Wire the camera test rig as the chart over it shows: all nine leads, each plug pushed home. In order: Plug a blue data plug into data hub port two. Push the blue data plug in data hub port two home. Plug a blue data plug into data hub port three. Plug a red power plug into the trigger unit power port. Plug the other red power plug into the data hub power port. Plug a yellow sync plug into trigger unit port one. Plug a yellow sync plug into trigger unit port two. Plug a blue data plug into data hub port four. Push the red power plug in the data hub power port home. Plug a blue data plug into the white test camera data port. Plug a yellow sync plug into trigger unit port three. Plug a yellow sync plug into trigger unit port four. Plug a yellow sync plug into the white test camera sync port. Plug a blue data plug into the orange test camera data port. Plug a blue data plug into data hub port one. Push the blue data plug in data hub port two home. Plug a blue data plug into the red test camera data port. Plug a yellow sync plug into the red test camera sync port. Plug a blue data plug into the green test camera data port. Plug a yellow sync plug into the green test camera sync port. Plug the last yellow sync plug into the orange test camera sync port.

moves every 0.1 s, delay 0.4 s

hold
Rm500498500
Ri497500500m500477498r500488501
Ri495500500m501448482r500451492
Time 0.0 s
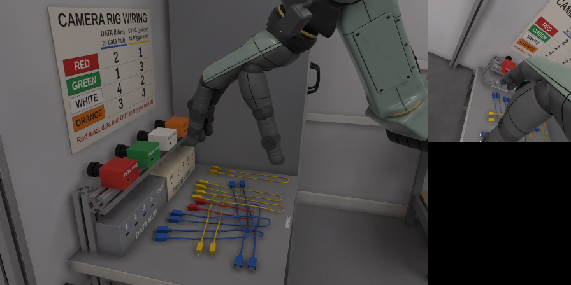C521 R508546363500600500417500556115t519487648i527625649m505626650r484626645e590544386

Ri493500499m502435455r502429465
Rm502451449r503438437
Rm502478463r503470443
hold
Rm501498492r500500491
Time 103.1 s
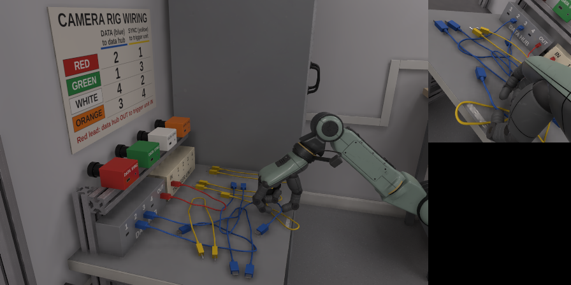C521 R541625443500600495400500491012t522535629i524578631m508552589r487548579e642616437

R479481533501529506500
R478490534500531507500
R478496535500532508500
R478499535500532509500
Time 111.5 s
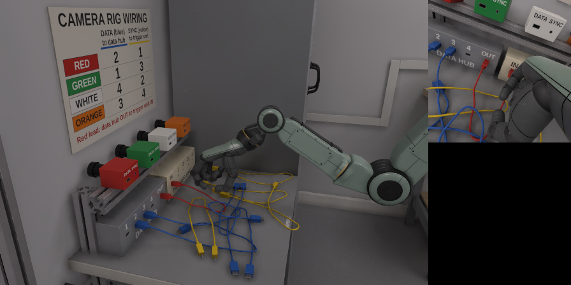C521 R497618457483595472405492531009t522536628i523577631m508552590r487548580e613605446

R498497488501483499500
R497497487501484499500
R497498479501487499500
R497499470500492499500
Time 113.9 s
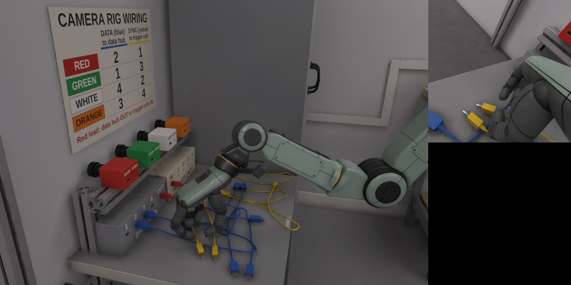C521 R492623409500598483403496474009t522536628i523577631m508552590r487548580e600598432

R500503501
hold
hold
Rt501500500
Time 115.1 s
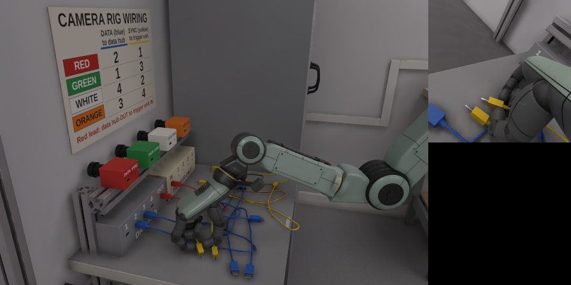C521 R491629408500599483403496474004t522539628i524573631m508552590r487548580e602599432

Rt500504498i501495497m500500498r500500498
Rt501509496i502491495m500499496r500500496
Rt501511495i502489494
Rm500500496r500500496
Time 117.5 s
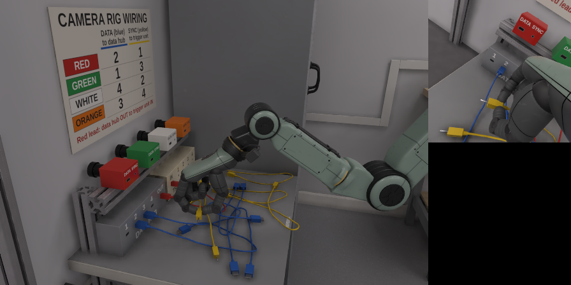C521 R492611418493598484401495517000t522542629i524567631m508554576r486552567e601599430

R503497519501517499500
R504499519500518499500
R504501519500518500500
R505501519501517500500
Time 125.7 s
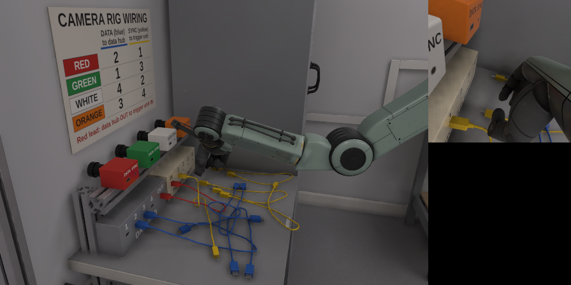C521 R492617486473595517546497589007t522537629i523575631m508552589r487548580e582580439

R504520506501495502500
R503524504
R501522501
R500519500
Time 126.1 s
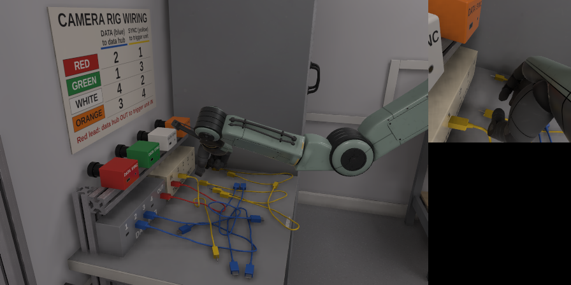C521 R492617486473595517545497589007t522537629i523575631m508552589r487548580e582580439

R500515499
R500508500
R500502500
hold
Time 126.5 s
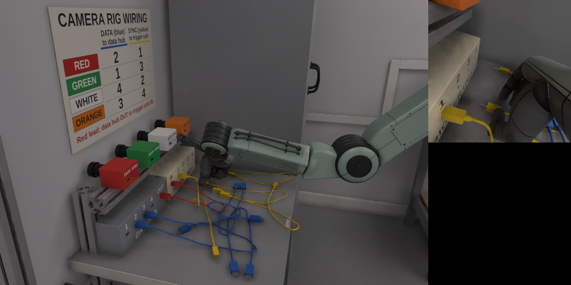C521 R493628487471594517542497591007t522537629i523575631m508552589r487548580e586585440

hold
Rt500502501i501496500
Rt500503501i501494500
hold
Rt500503500i501494500
Rt499503500i500494500
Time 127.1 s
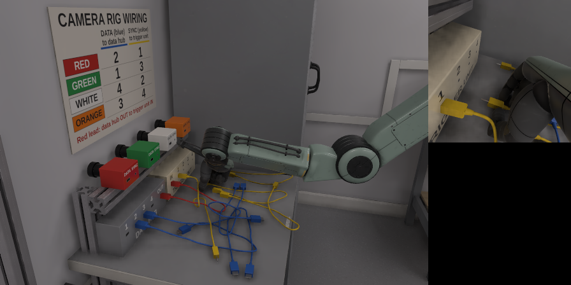C521 R493630487471594517542497591007t522538628i523575631m508552589r487548580e586586440

Rt500498500i500499499
Rt500502498i500497497m500500499r500500499
Rt501506496i502494495m500500496r500500496
Rt501509496i502491495
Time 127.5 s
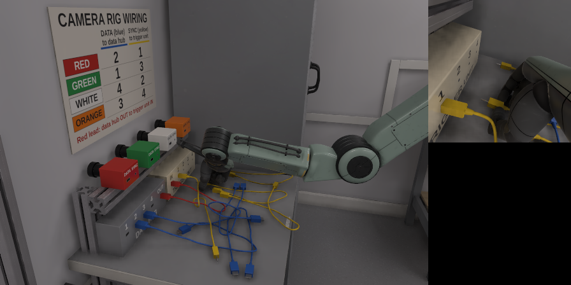C521 R493630487471594517542497591002t523540629i525570631m508552590r487548580e586586440

Rt500507498i501493497m500500496r500500496
Rt500504499i500495498m500500496r500500497
Ri500496499m500500496r500500497
Rt500503499m500500496r500500497
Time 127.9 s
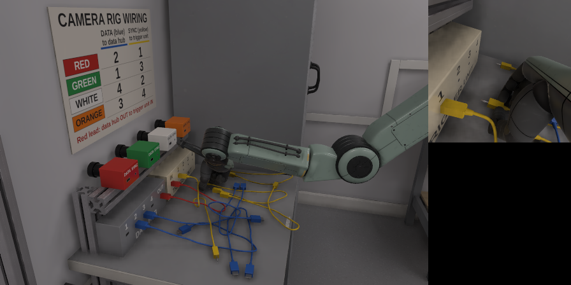C521 R493630487471594517542497591000t523541628i525568630m508552588r487548578e586586440

Ri501496498m500500496r500501497
Rm500500496r500501497
R500497500m500500496r500501497
R500492500m500501497r500501497
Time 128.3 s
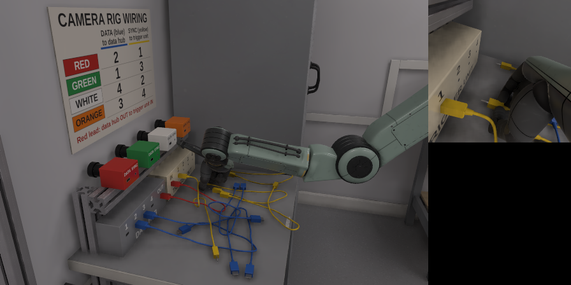C521 R493630487471594517542497591000t523541628i525567630m508553583r487548574e586586440

R500486500
R499481500498499501500
R498480501494499503500m500501499r499502499
R497481503489499504500
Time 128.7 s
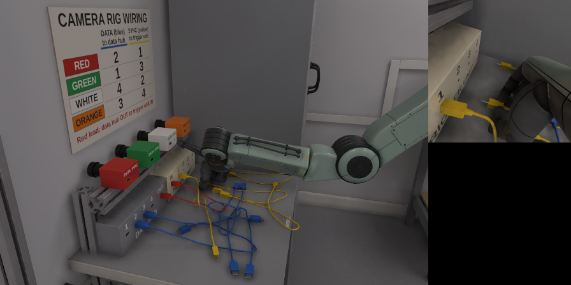C521 R493630487471594517542497591000t523541628i525567631m508553578r487549570e586586440

R496485503486499505500
R495490503485498506500t501505498i501494497
R494495503486498506500t500504499
R492500503489498505500t501505498
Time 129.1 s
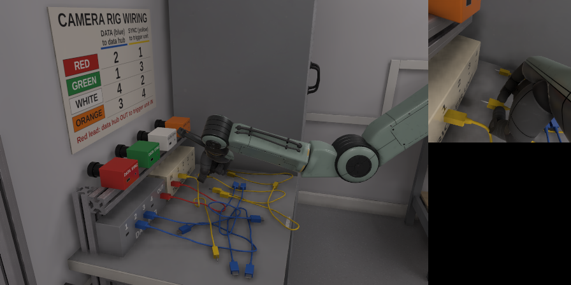C521 R493623487469594512541502591001t522541628i525567631m508554576r487551568e586585441

R490504503493499503500t500504499i500495498
R488508503t501505499i501495498
R491507502t500506498i501494497
R496503501t500505498
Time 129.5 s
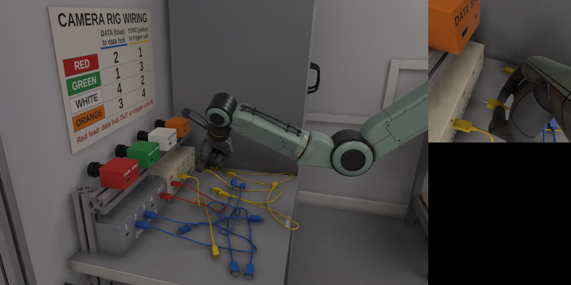C521 R490618487461592491538525589001t522541628i525567631m508554576r486552567e586584447

R500500501500500501500i501495497
hold
R500500500
hold
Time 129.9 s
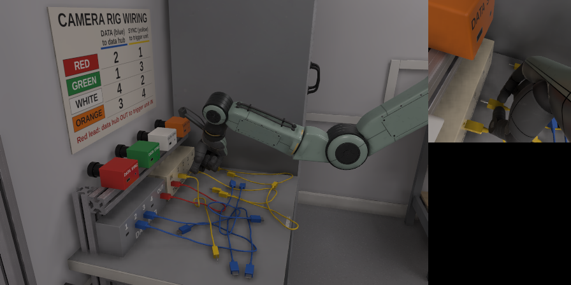C521 R486621488459590485536531588001t522541628i525567631m508554576r486552567e584581449

hold
hold
hold
R499500501499501499500
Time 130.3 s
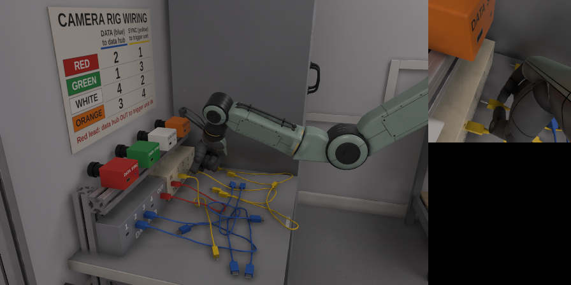C521 R485621488458589485536531588001t522541628i525567631m508554576r486552567e584581449

R497501502
R495501502500501499500
R495500502
R494498502
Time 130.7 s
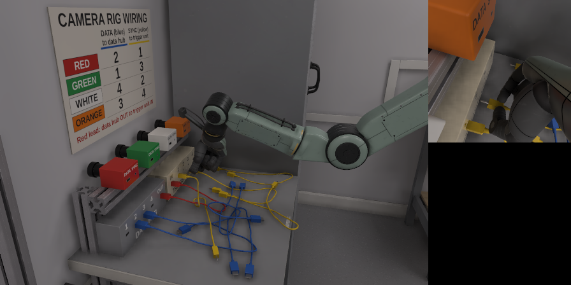C521 R485621488458589485536531588001t522541628i525567631m508554576r486552567e584581449

R495499501
R496499501
Rt502505498i501494497
R498500500t502506498i501493496
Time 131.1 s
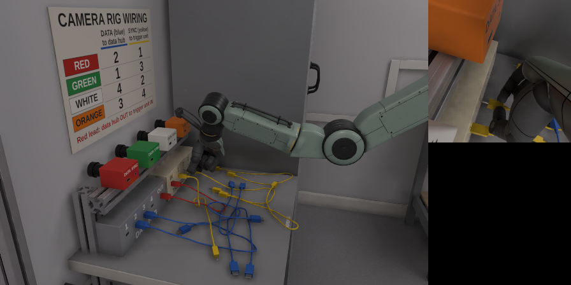C521 R484621489459590485538531587001t522541628i525567631m508554576r486552567e582578450

Rt503507498i502492496
Rt503508497i502491495
Rt503509497i502490495
Rt502509496i501489494
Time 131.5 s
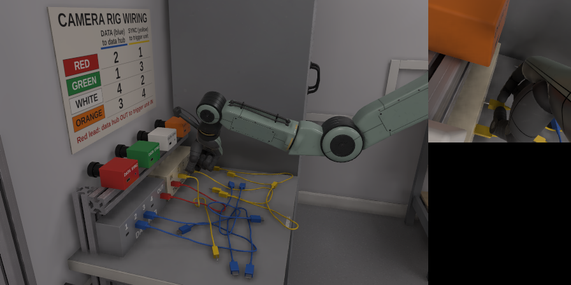C521 R482621490459590485538531587000t521541628i525567631m508554576r486552567e580576450

hold
hold
hold
hold
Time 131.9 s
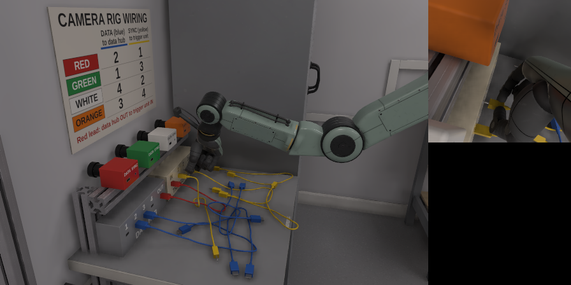C521 R482621489459590485538531587000t522542628i525567631m508554576r486552567e581577450

hold
hold
Rt504516492i504484490m500499501r500499501
R497499501499500498500t505523487i505477484
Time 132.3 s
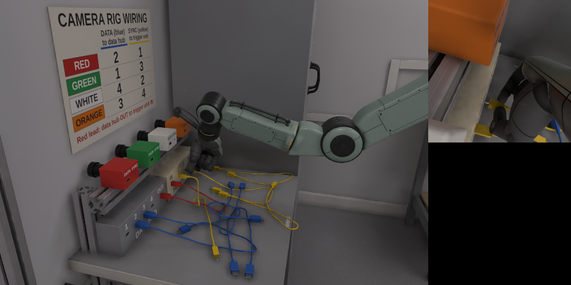C521 R482621489459590485538531587000t521541628i524567631m508554576r486552567e580577450

R494499502499499496500
R493498502t505524486i505476483
R493498501m500501499r500501499
R491499501i505476483
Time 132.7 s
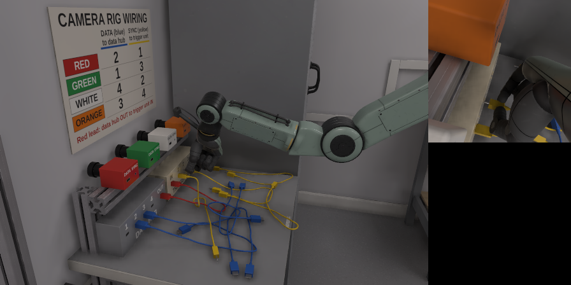C521 R482621489459590485538531587000t521542628i524567631m508554576r486552567e580577450

R489498501
R489498500
R489498500
hold
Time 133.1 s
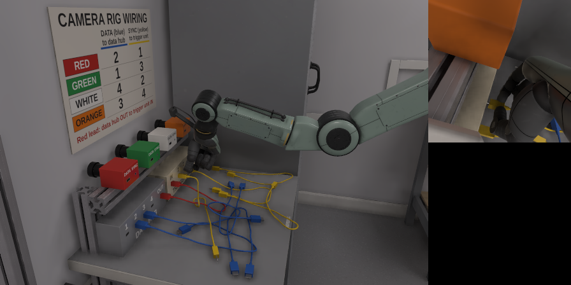C521 R481620490462591484538531587000t520542628i525567631m508554576r486551568e578572451

hold
hold
R496500500t504512494i503486492
R501501500t501500500i500499500
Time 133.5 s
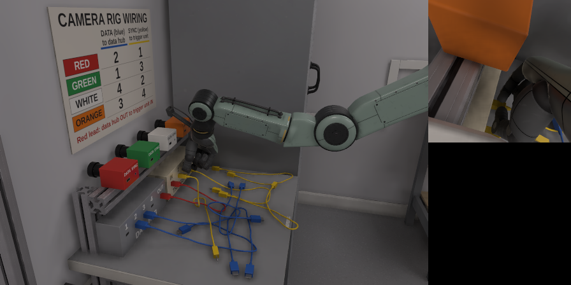C521 R479620490463591484539531587000t518543627i525568631m508554575r486552567e576569451

R502501500t499499500i499501500
R502501500t499499500
Rt500499500i499501500
R502500500t500499500i500501500
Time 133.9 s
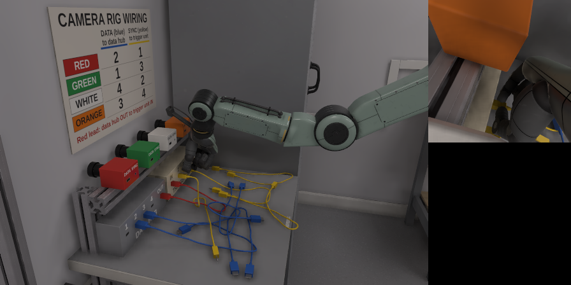C521 R479620490462591485539531587000t519543627i526568632m508554575r486552567e576570451

R502496501t500495500i499506500m500500501r500500501
R503493502t502491501i499510499m500499506r500498505
R508489502t503492501i499508499m500499507r500499506
R514486501t503497501i499504499m500500507r500499506
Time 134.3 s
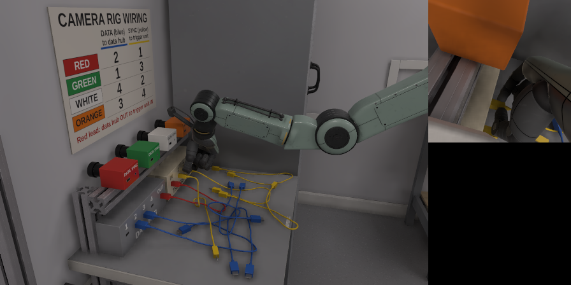C521 R480620490462591484538531587002t518541628i525569632m508554575r486552567e577572451

R518486499503496499500t502502500m500500507r501499506
R521486497508491498500i500499500m500499506r501499505
R521486495513485496500m500499505r501498505
R519485494517480495500r500499503
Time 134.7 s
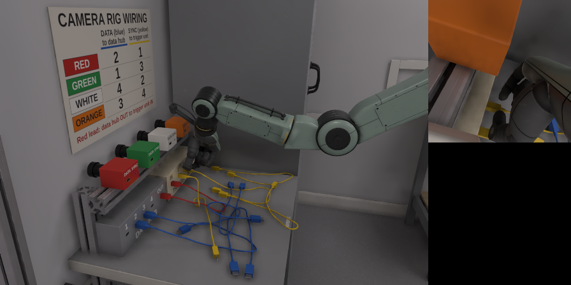C521 R482617491462591484538531587013t520533628i524578631m508553580r486551571e578573451

R518487493518477494500
R518491493519476492500m500500501
R518495494519476491500
R517497494518475491500
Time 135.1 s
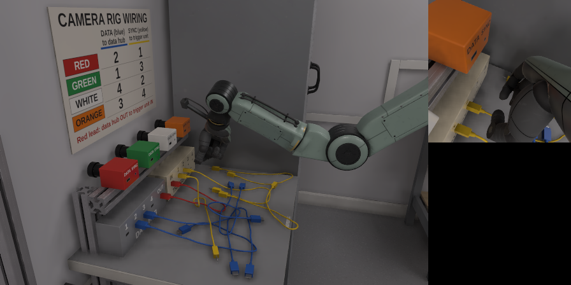C521 R491611490466594490527519594011t522535629i523578631m508553588r487549578e585583448

R517499493517475489500
R518500494516476488500
R518501494515475487500
R517501494514476486500
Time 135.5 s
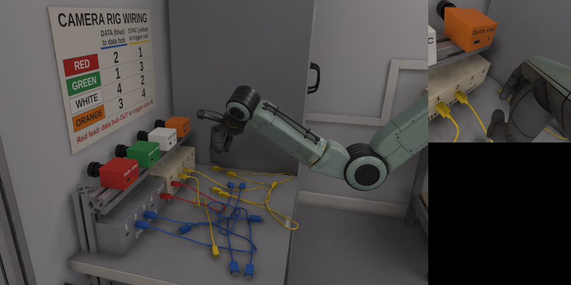C521 R500607488477597507491491599010t522535628i523578631m508552589r487549579e595594442

R517502494514476485500
R517503494513476484500
R518504495512477483500
R518506495511478482500
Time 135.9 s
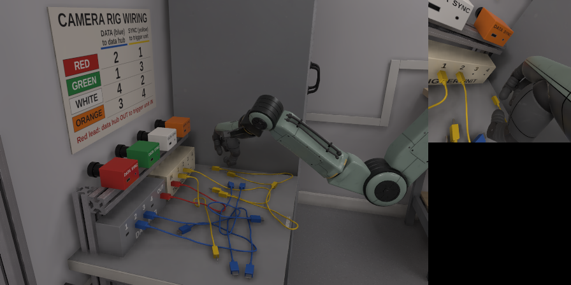C521 R508606486489596525452473583011t522535628i523578631m508552589r487549579e607602439

R516508495510480482500
R514511495508482483500
R510517497506487488500
R507522499503493493500
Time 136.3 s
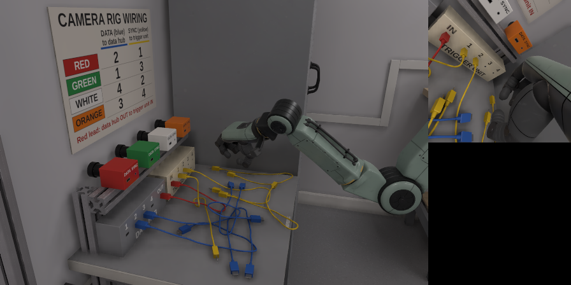C521 R516607484500591542419475553011t522535628i523578631m508552589r487549579e616607438

R503514499501497497500
hold
R500500500
hold
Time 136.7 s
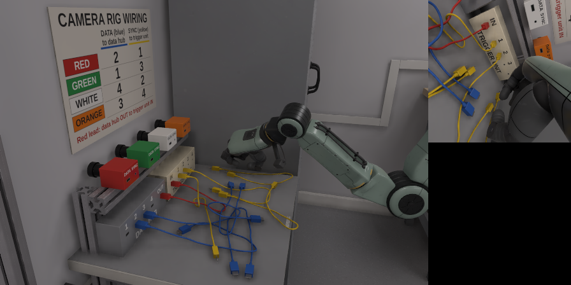C521 R523612483507583555404491527011t522535628i523578631m508552589r487549579e622610437

R500502500500500501500
R498511502499500506500
R496520503499500510500
R497522503499500510500
R498520502499500507500
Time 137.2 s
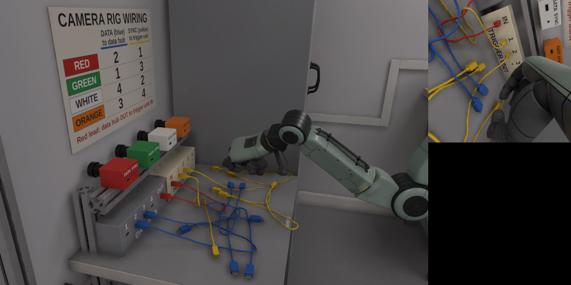C521 R523616482508583556403493524011t522535628i523578631m508552589r487549579e624611437

R499518500500500504500
R500515499
R504508499
R507504498
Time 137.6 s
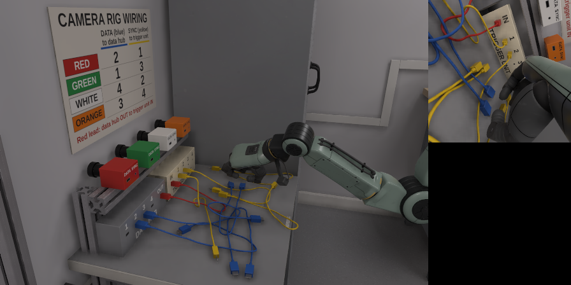C521 R522623483499584555405483524011t522535628i523578631m508552589r487549579e631613437

R508503498499499498500
R509502498499499496500t501496502
R508502498498499492500t501494503
R506503498497499488500
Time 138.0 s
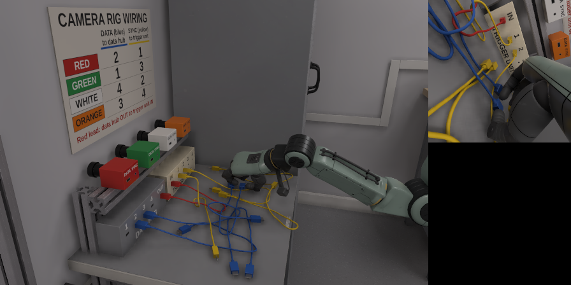C521 R522628483496584555405479525009t522537628i523577631m508552589r487549579e635614436

R503503498498500491500t500492503
R500504497i500500499
Rt500494502
Rt500494502
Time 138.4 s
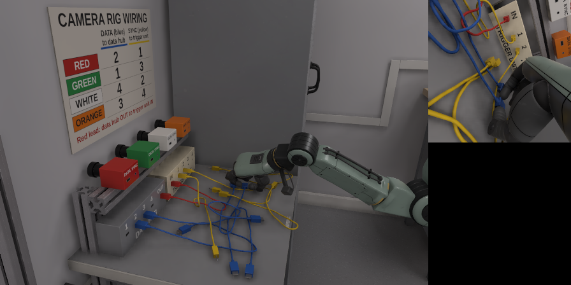C521 R525629482500585553404485524006t523539627i523578631m508552589r487549579e635614436

hold
R501504499i500500501
hold
hold
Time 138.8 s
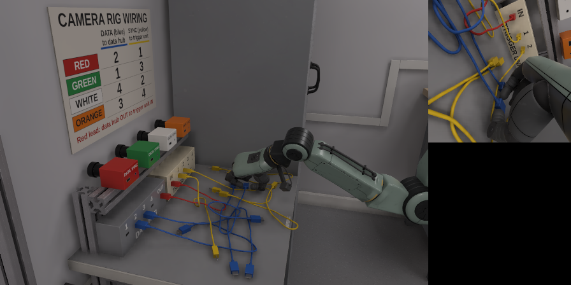C521 R525629482506585552403492524010t522536628i523577630m508552590r487549579e631613437

Ri500501501
R501504499
R499504502500498498500t501495502
R497504504499497498500
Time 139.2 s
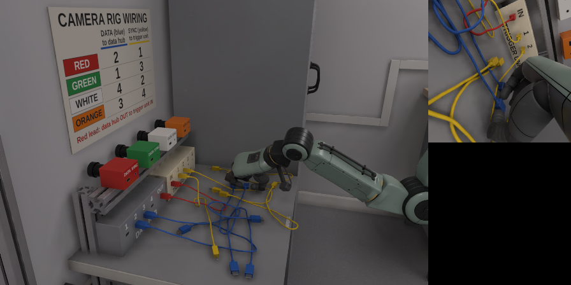C521 R525629482506585552403492524010t522535629i523577630m508552590r487549579e631613437

R498505504i500502502
Rt500497501
R500505502t500498500
Rt500499500i499503502
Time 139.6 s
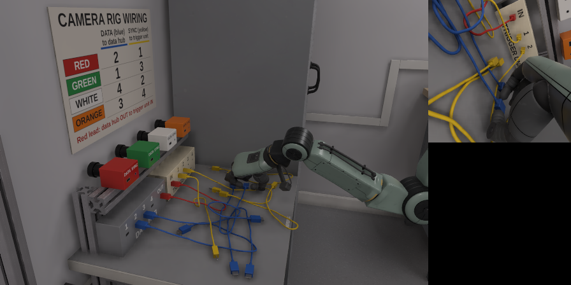C521 R525628482505585552403492523011t522534629i523577630m508552590r487549579e631613437

Rt500500499
Rt500501499i499504502
hold
Rt499501500
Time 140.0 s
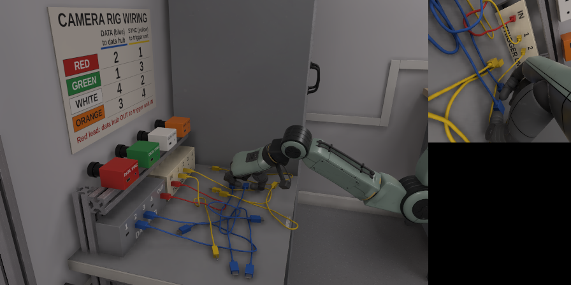C521 R524628483505586551403492522013t523532629i524576630m508552590r487549579e630613438

Rt499502501
R500505502501500500500i499504502
R500506502501500503500
R501506501501500504500
Rt501501500
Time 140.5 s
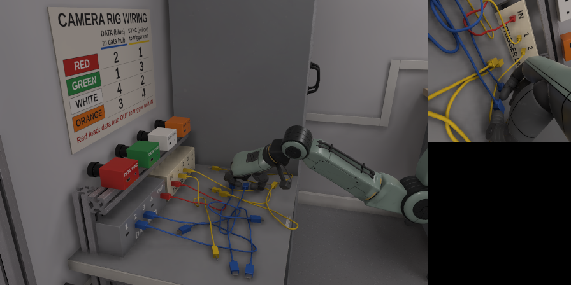C521 R524628483504586551403492521012t523533628i523577630m508552590r487549579e630613438

Rt501500500
hold
hold
R499503503502502502500t502500501i500501501
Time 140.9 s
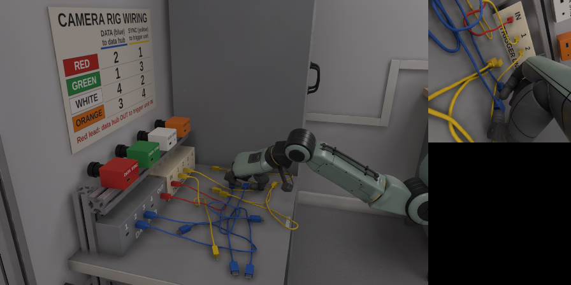C521 R524629483500585552403487521011t521535628i523578631m508552590r487549579e634614437

R500501504503503504500i500501500
R504501502502502503500t502500501
R507501500i500499499
R509502499500500499500i500498499
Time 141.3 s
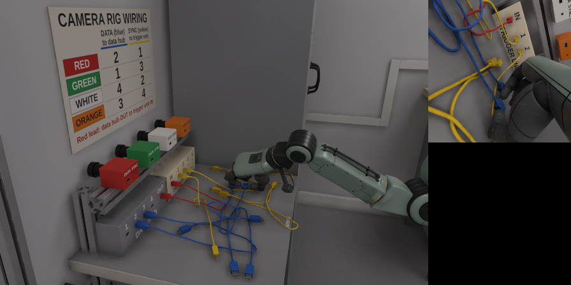C521 R524629483499585553403486521011t521535628i523579631m508552590r487549579e634614437

R510502498499500496500t500497502
R509502497499500492500t500496502
R508503498498500490500t499494502
Ri500499500
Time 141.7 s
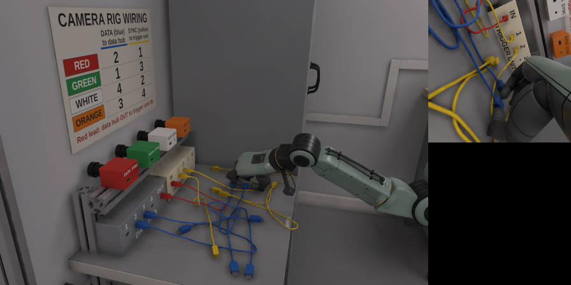C521 R526629483497584555404482523009t523538628i523579631m508552590r487549579e637615436

R503503499t499492503
R500504499500500498500t499492503
R497504498
Rt500493502
